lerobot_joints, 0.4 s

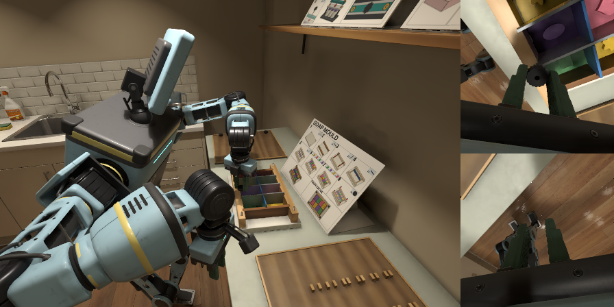R joints 152 69 -112 115 -73 96 59, 420 -360 200, 0 0 -100, -24 -97 0, 22. L joints 126 19 -94 106 100 -87 151, 429 30 126, 0 1 -100, 91 -42 0, 27. Torso joints 417. Base. Camera 519 -677 674, -15 86 -49, 99 15 -4
{"right_j1.pos": 152.0, "right_j2.pos": 69.1, "right_j3.pos": -111.6, "right_j4.pos": 115.2, "right_j5.pos": -73.2, "right_j6.pos": 96.4, "right_j7.pos": 58.6, "right_grip.pos": 20, "left_j1.pos": 126.3, "left_j2.pos": 19.0, "left_j3.pos": -94.1, "left_j4.pos": 106.0, "left_j5.pos": 99.5, "left_j6.pos": -87.2, "left_j7.pos": 151.4, "left_grip.pos": 24, "t1.pos": 416.7, "forward.pos": 0.0, "left.pos": 0.0, "turn_left.pos": 0.0}

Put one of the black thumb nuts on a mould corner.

{"right_j1.pos": 152.0, "right_j2.pos": 69.0, "right_j3.pos": -111.6, "right_j4.pos": 115.2, "right_j5.pos": -73.2, "right_j6.pos": 96.3, "right_j7.pos": 58.7, "right_grip.pos": 20, "left_j1.pos": 125.5, "left_j2.pos": 4.2, "left_j3.pos": -94.5, "left_j4.pos": 91.5, "left_j5.pos": 99.4, "left_j6.pos": -86.4, "left_j7.pos": 163.0, "left_grip.pos": 0, "t1.pos": 417.3, "forward.pos": 0.0, "left.pos": 0.0, "turn_left.pos": 0.0}
